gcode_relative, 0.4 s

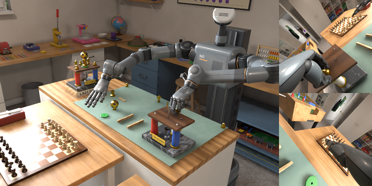R 735 -318 121, 0 0 -100, 97 25 0, 29, tips 59 103 74, 33 143 96, 6 153 101, -22 144 97. L 564 102 176, 3 0 -100, -100 5 -3, 18, tips 18 -27 123, 25 -62 124, 6 -61 124, -13 -41 65. Base. Camera 1521 832 799, -63 -67 -40, -73 68 2

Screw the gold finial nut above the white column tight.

T1 G91 G1 X0.0 Y0.0 Z0.0 A0.0 B0.0 C0.0 S28.1
T2 G91 G1 X-0.4 Y0.0 Z-1.0 A0.1 B-0.1 C-38.3 S2.7
T2 M100 (thumb) 0.1 -3.0 -1.1
T2 M100 (index) -0.5 3.3 -0.7
T2 M100 (middle) 0.0 3.2 -1.0
T2 M100 (ring) -0.1 -0.1 -2.8
